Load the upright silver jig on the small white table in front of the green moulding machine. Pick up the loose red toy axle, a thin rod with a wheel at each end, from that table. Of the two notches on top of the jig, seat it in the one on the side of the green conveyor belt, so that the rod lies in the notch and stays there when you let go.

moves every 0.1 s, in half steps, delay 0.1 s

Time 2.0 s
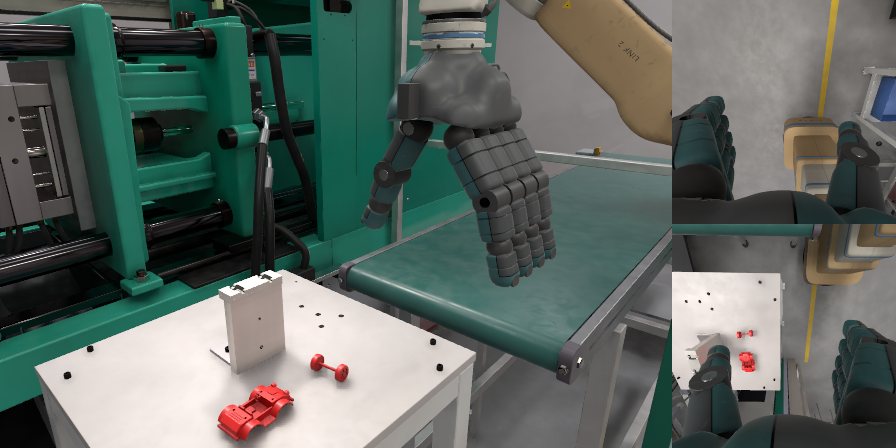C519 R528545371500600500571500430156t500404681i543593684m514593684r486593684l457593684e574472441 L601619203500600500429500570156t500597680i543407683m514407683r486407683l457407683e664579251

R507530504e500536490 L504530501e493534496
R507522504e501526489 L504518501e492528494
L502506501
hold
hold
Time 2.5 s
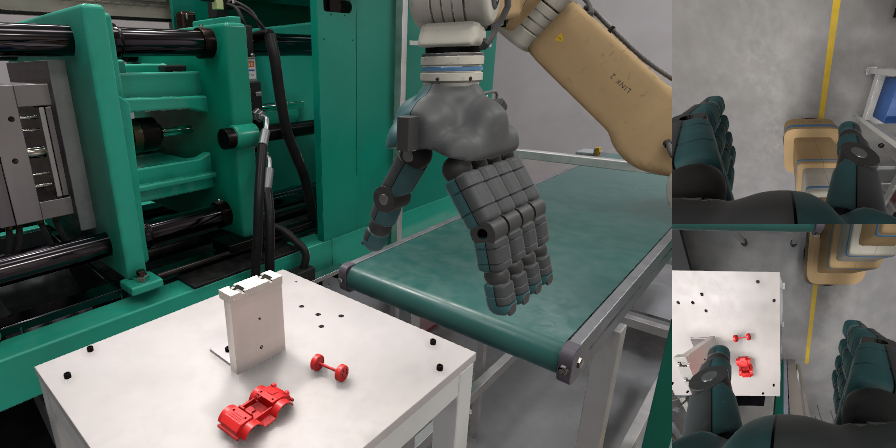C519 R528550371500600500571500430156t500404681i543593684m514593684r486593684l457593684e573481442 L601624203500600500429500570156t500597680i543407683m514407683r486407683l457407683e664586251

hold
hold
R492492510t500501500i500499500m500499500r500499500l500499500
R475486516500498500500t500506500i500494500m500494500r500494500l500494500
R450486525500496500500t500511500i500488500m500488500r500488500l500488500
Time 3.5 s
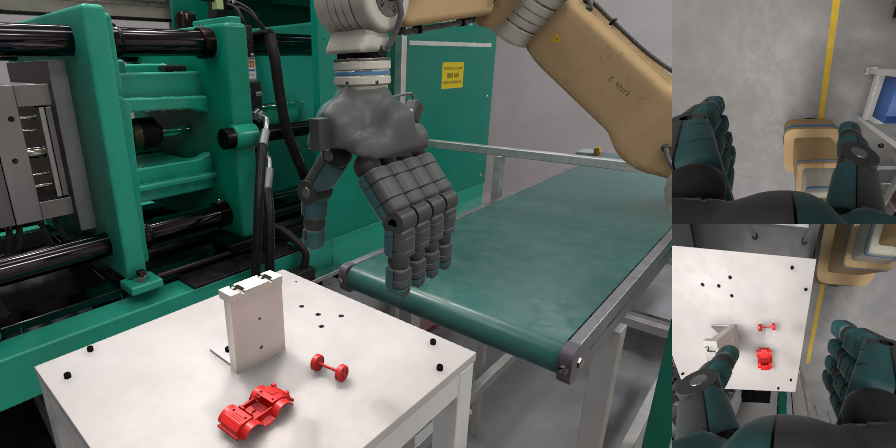C519 R505552381501600499576499435129t500420681i543574684m514574684r486574684l457574684e570479435 L601624203500600500429500570156t500597680i543407683m514407683r486407683l457407683e664585251

R462582520501494504500t500511500i500489500m500489500r500489500l500489500
R478592512501494504500t500511500i500488500m500488500r500488500l500488500
R493590506500492502500t500511500i500488500m500488500r500488500l500488500
R501580504500494502500t500511500i500488500m500488500r500488500l500488500
R504558501t500511500i500495500m500495500r500495500l500495500
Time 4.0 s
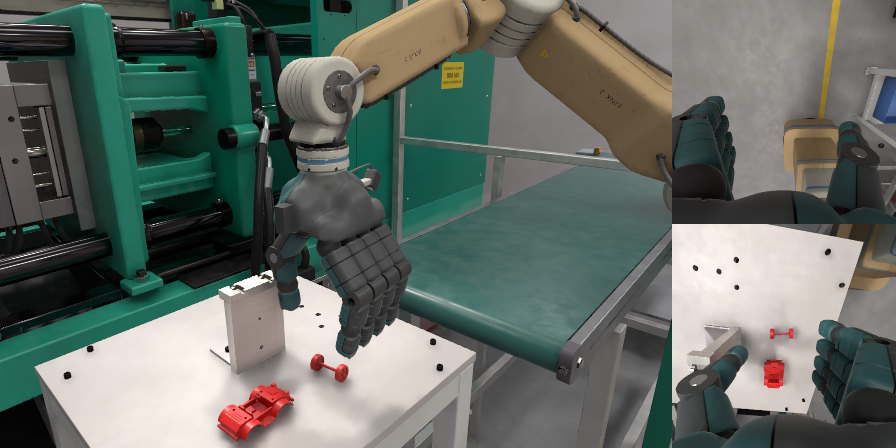C519 R496576384501600500580499440097t500434681i543557683m514557683r486557683l457557683e563483428 L601624203500600500429500570156t500597680i543407683m514407683r486407683l457407683e664585251

R506534500499498502500t500511500i500495500m500495500r500495500l500495500
R506514500499498502500t500500499i500499500m500499500r500499500l500499500
R507502502t500506500i500495500m500495500r500495500l500495500
Rt500502500i500498500m500498500r500498500l500498500
Rt500505500i500497500m500497500r500497500l500497500
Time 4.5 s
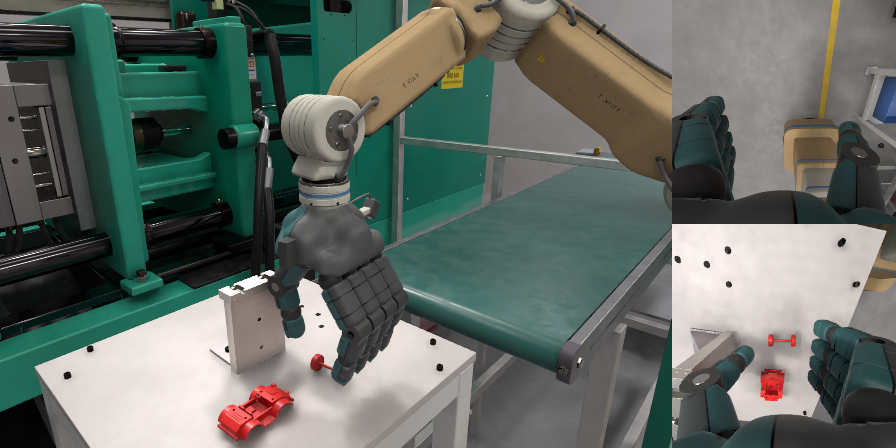C519 R496584384500600500581500441082t500442680i543550684m514550684r486550684l457550684e561484426 L601624203500600500429500570156t500597680i543407683m514407683r486407683l457407683e664585251

Rt500505500
Rt500510500i500496500m500496500r500496500l500496500
Rt500502500i500499500m500499500r500499500l500499500
Rt500501500
R507494504i500501500m500501500r500501500l500501500
R512492505
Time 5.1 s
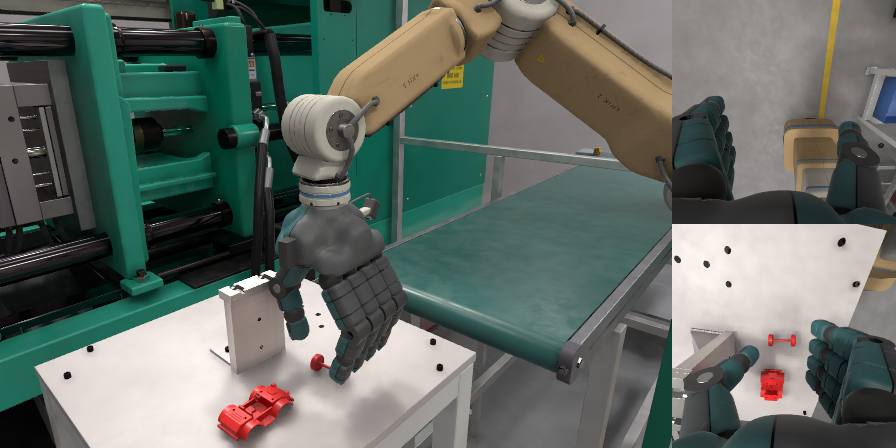C519 R496584384500600500581500441073t500449680i543548684m514548684r486548684l457548684e561484426 L601624203500600500429500570156t500597680i543407683m514407683r486407683l457407683e664585251

R512492505
hold
R507494504
hold
hold
R507506502
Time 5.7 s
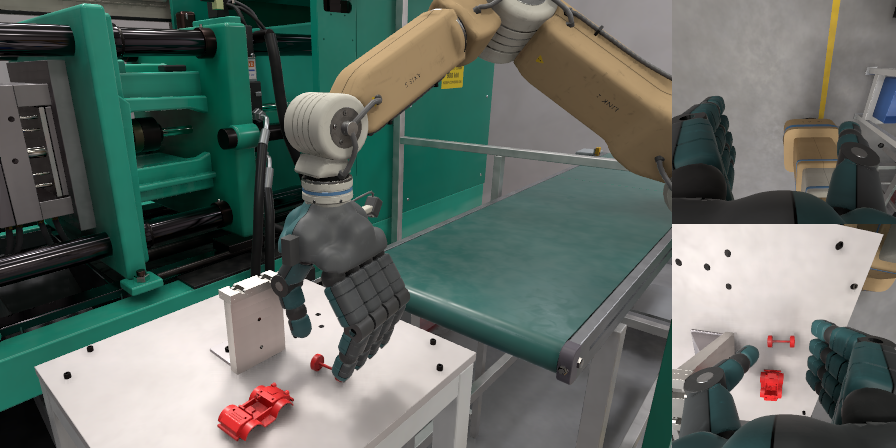C519 R496583384500600500581500441074t500449680i543548684m514548684r486548684l457548684e561485428 L601624203500600500429500570156t500597680i543407683m514407683r486407683l457407683e664585251

R509518502
R509530502
R507536502
R507532502
R507518502
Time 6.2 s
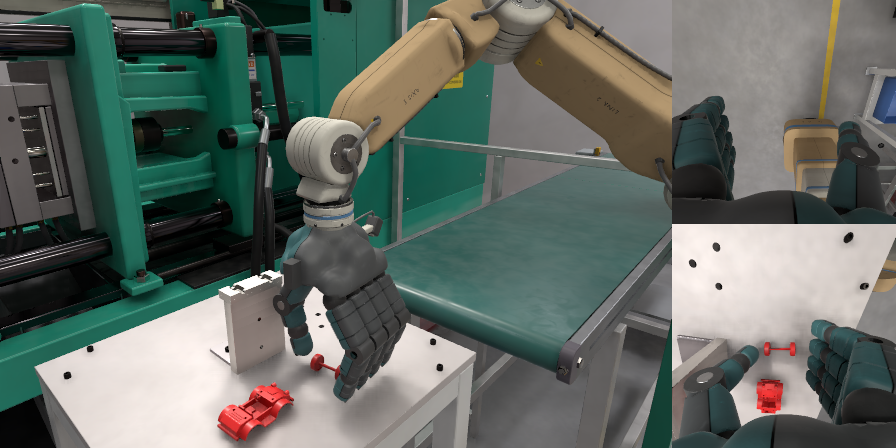C519 R497591384500600500581500441074t500449680i543548684m514548684r486548684l457548684e559485425 L601624203500600500429500570156t500597680i543407683m514407683r486407683l457407683e664585251

R507504502
hold
hold
Rt500503500i500497500m500497500r500497500l500497500
Rt500508500i500492500m500492500r500492500l500492500
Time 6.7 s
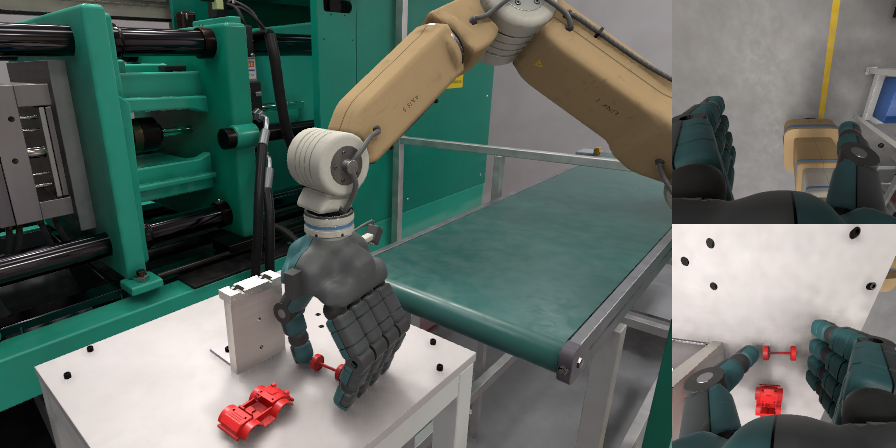C519 R497593384500600500581500441073t500449680i543548684m514548684r486548684l457548684e559485423 L601624203500600500429500570156t500597680i543407683m514407683r486407683l457407683e664585251

Rt500512500i500488500m500488500r500488500l500488500
Rt500512500i500488500m500488500r500488500l500488500
Rt500512500i500488500m500488500r500488500l500488500
Rt500503500i500499500m500499500r500499500l500499500
Rt500512497i500495499m500495499r500495499l500495499
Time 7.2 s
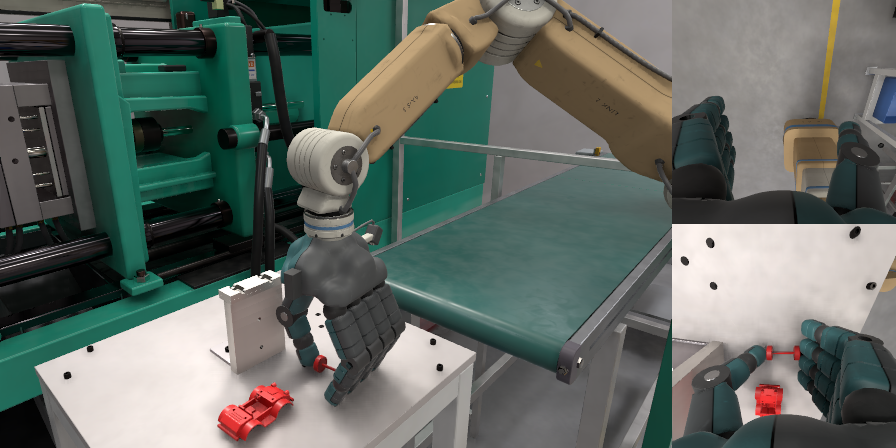C519 R497593384500600500581500441046t500461681i543533684m514533684r486533684l457533684e559485423 L601624203500600500429500570156t500597680i543407683m514407683r486407683l457407683e664585251

Rt500521494i500492498m500492498r500492498l500492498
Rt500527491i500488497m500487497r500488497l500488497
Rr500488497
Rt500525492i500487497m500486497r500486497l500487497
Rm500486496
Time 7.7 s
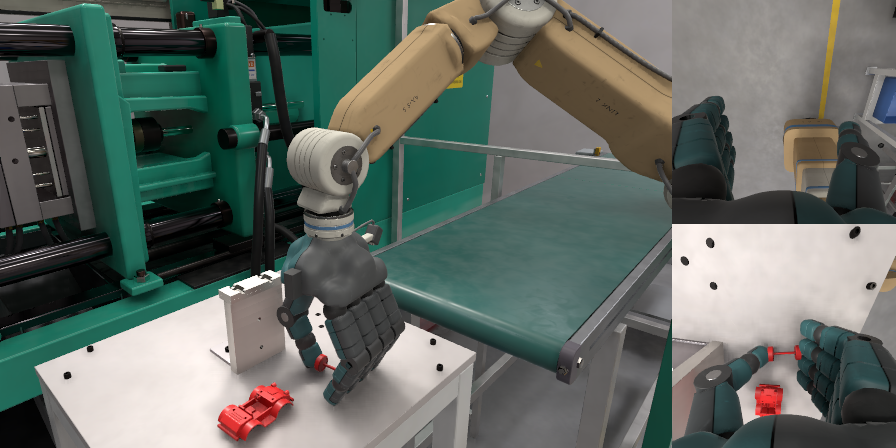C519 R497593384500600500581500441041t500465679i543532683m514533684r486532684l457532683e559485423 L601624203500600500429500570156t500597680i543407683m514407683r486407683l457407683e664585251

hold
R507492502
R507480502
R507462502
R505438505498502500500
R502416508496506501500
R497404513494508501500
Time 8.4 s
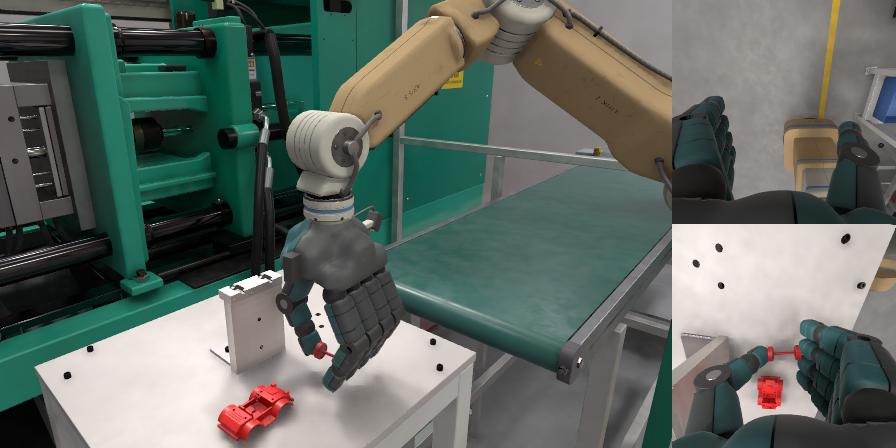C519 R496584384500600499580499440041t500465679i543532683m514532684r486532684l457532683e561486431 L601624203500600500429500570156t500597680i543407683m514407683r486407683l457407683e664585251

R492400516493508504500
R485400522493510504500
R478404528492510502500
R465414535492510502500t500524493i500488497l500488497
R452428541493510504500
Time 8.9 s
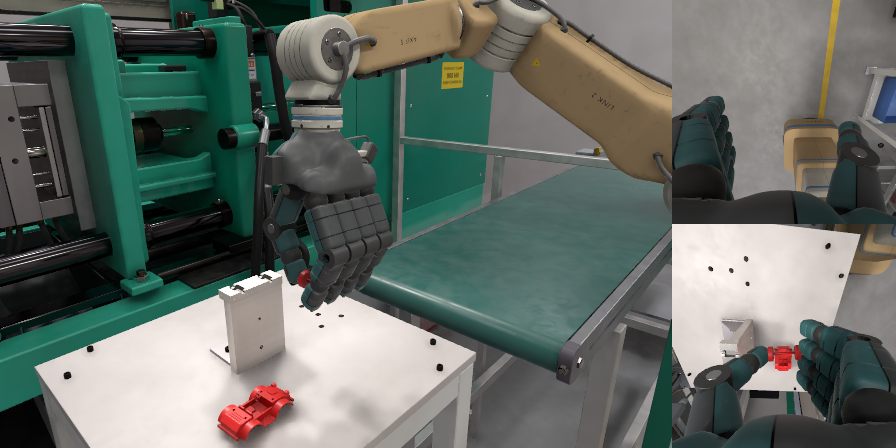C519 R491561388497600492576497435041t500465679i543532683m514532684r486532684l457532683e564488439 L601624203500600500429500570156t500597680i543407683m514407683r486407683l457407683e664585251

R442460547493510504500
R438494550493508506500
R452528541495506505500
R473542525497506505500
R491536513
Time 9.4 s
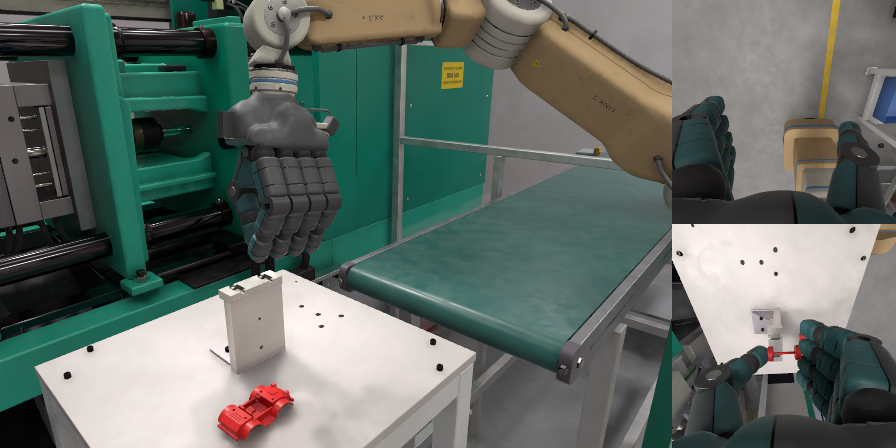C519 R476555399493599485571494429041t500465679i543532683m514532683r486532683l457532683e561487433 L601624203500600500429500570156t500597680i543407683m514407683r486407683l457407683e664585251

R503522505
R509508502
R509502502
hold
hold
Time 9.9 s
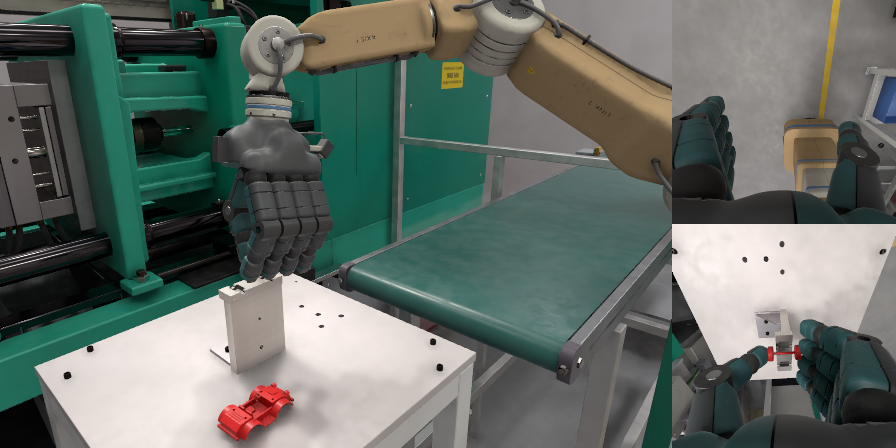C519 R473561400492598484569494428041t500465679i543532683m514532683r486532683l457532683e560489433 L601624203500600500429500570156t500597680i543407683m514407683r486407683l457407683e664585251

hold
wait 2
R511496501
hold
R511496501
hold
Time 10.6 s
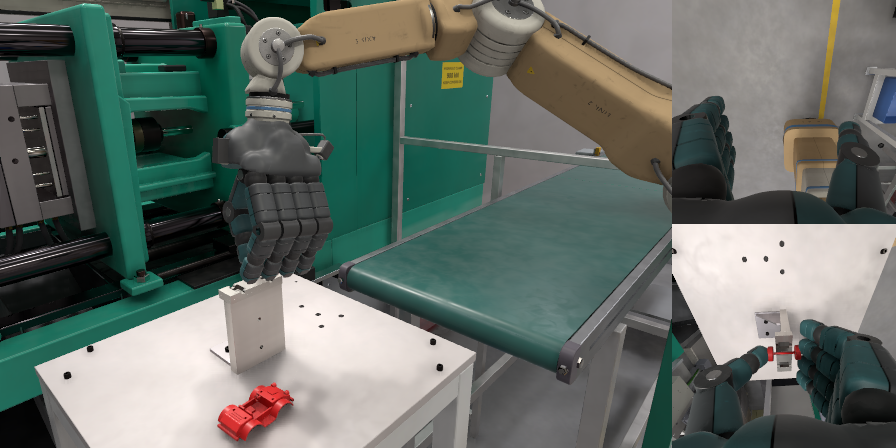C519 R473562400492598485569495428041t500465679i543532683m514532683r486532683l457532683e560489433 L601624203500600500429500570156t500597680i543407683m514407683r486407683l457407683e664585251

hold
Rt500523493
R509500502498502500500
R511504501
R511506503
R511504503
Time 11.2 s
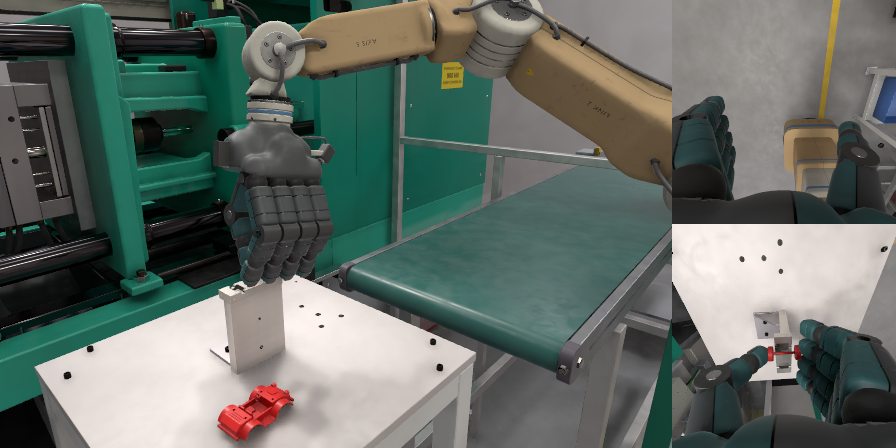C519 R474563400491598484569494428041t500465679i543532683m514532683r486532683l457532683e560490434 L601624203500600500429500570156t500597680i543407683m514407683r486407683l457407683e664585251

R511504501
R511506501
R509506502
R509504502
R509504502500500500500
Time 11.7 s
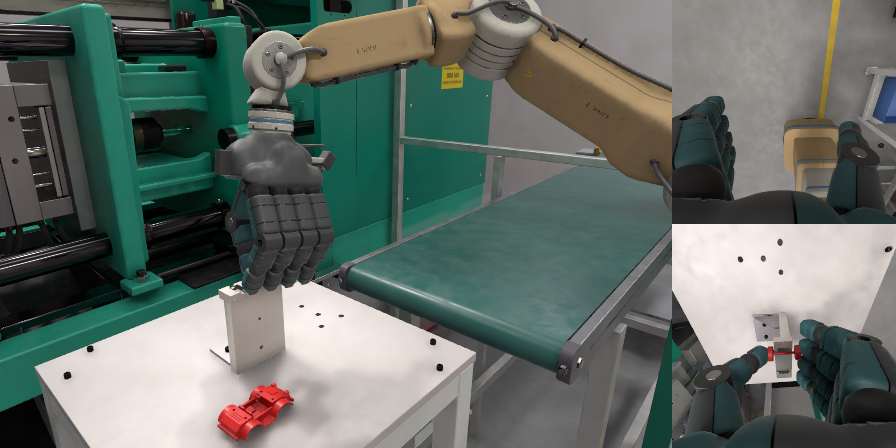C519 R474566400492598484569494428041t500465679i543532683m514532683r486532683l457532683e560491435 L601624203500600500429500570156t500597680i543407683m514407683r486407683l457407683e664585251

R511504501
hold
R509498504
R509498504
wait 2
Rt500512497i500494498m500493498r500493498l500494498
Rt500499500i500499500m500499500r500499500l500499500
Ri500501500m500501500r500501500l500501500
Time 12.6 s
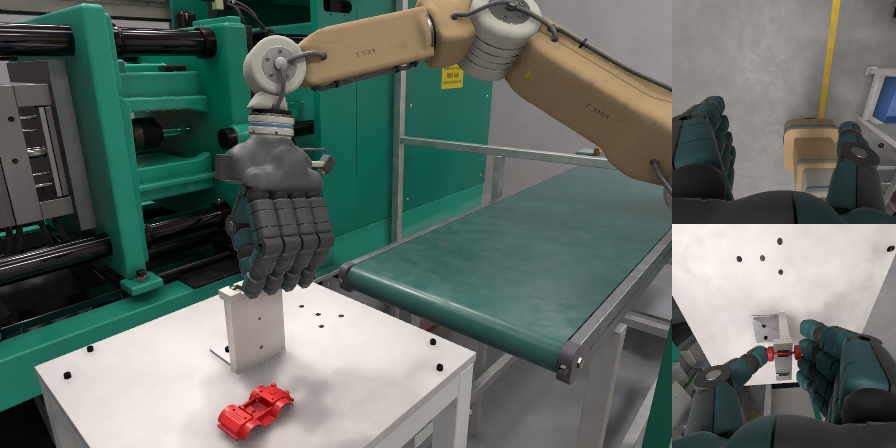C519 R474567400492598484569494428042t500465679i543533683m514533683r486533683l457533683e559491435 L601624203500600500429500570156t500597680i543407683m514407683r486407683l457407683e664585251

Rt500499500i500502500m500502500r500502500l500502500
Rt500499500i500502500m500502500r500502500l500502500
Rt500498500i500503500m500503500r500503500l500503500
Rt500491501i500508500m500510500r500510500l500508500
Rt500487501i500510500m500511500r500512500l500510500
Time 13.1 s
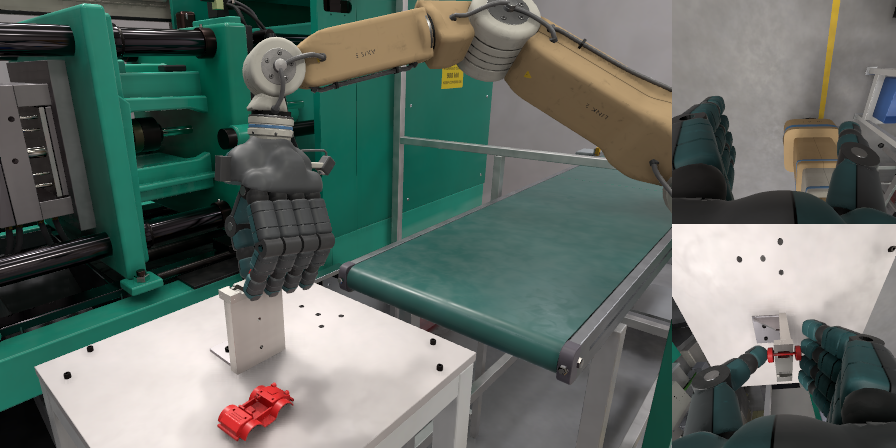C519 R474567400492598484569494428048t500462679i543536684m514536684r486536684l457536684e559491435 L601624203500600500429500570156t500597680i543407683m514407683r486407683l457407683e664585251

Rt500490501m500508500r500508500
Rt500494500
Rt500498500
hold
R509490502t500495500i500505500m500505500r500505500l500505500
R509478502
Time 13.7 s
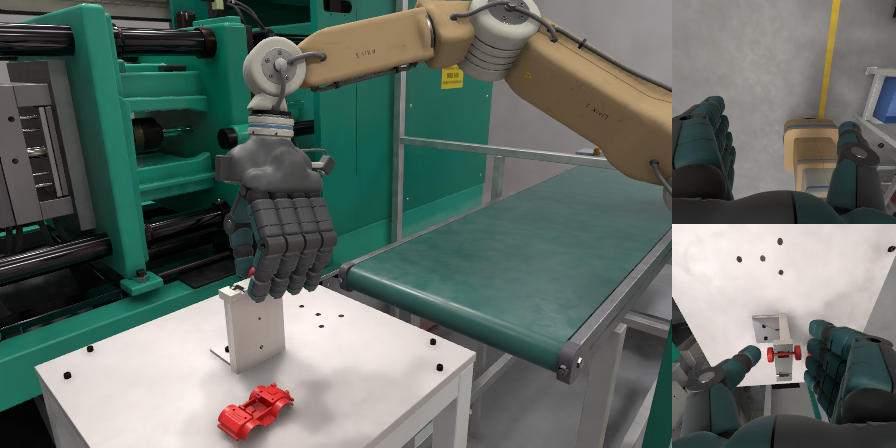C519 R474567400492598484569494428067t500452680i543545684m514545684r486545684l457545684e559491435 L601624203500600500429500570156t500597680i543407683m514407683r486407683l457407683e664585251

R509460504t500495500
R509440504
R511428501
R511424501i500501500m500501500r500501500l500501500
R511436501
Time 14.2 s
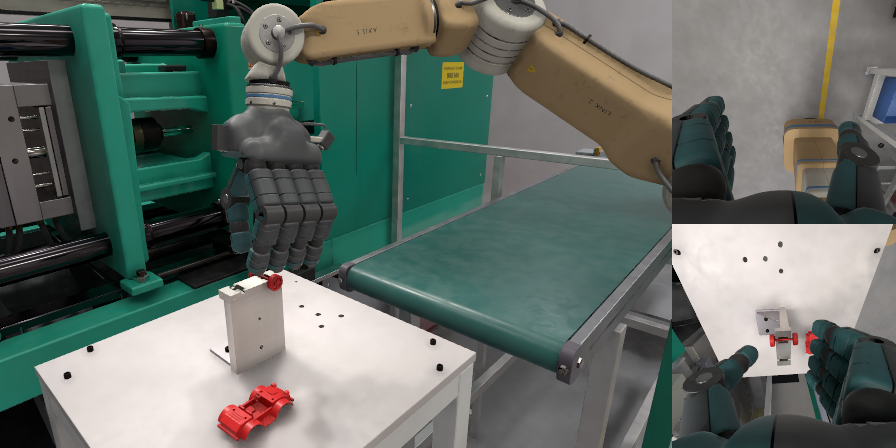C519 R474556400492598484569494428076t500447680i543550684m514550684r486550684l457550684e561488433 L601624203500600500429500570156t500597680i543407683m514407683r486407683l457407683e664585251

R511454501
R509474502
hold
hold
hold
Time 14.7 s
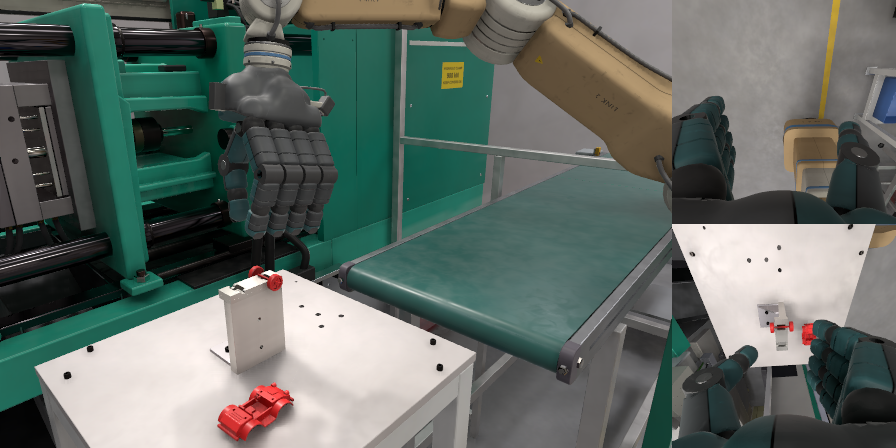C519 R474546400492598484569494428077t500447680i543550684m514550684r486550684l457550684e561485430 L601624203500600500429500570156t500597680i543407683m514407683r486407683l457407683e664585251

hold
hold
hold
hold
hold
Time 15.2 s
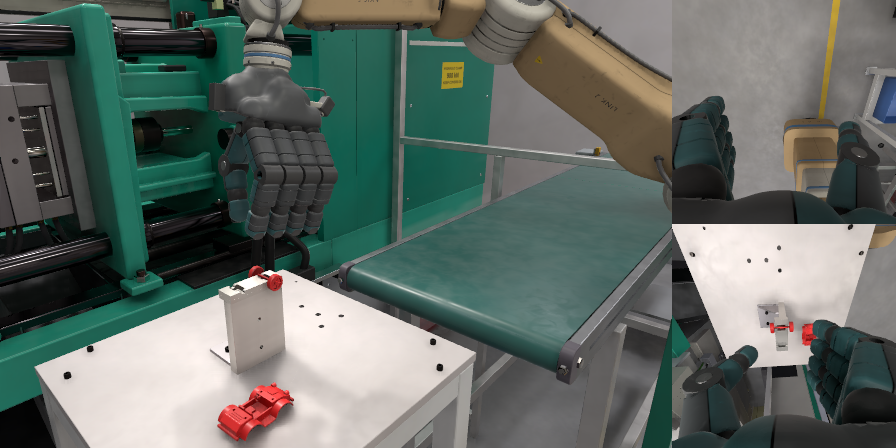C519 R474546400492598484569494428077t500447680i543550684m514550684r486550684l457550684e561485430 L601624203500600500429500570156t500597680i543407683m514407683r486407683l457407683e664585251

hold
hold
hold
hold
hold
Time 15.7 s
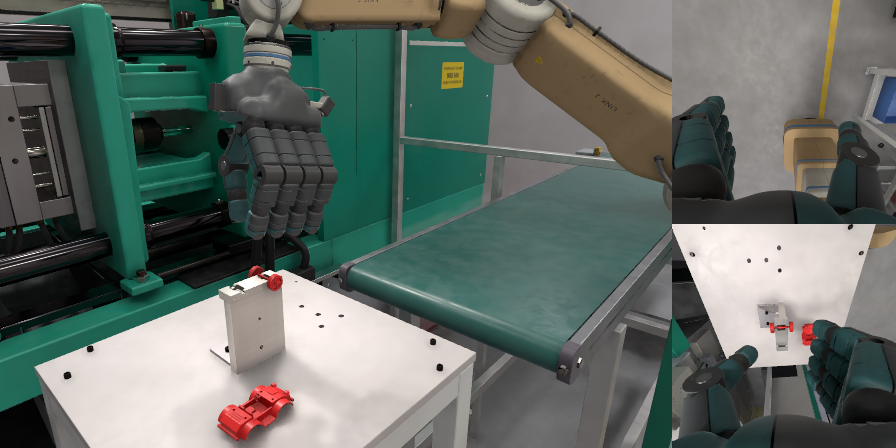C519 R474546400492598484569494428077t500447680i543550684m514550684r486550684l457550684e561485430 L601624203500600500429500570156t500597680i543407683m514407683r486407683l457407683e664585251

done
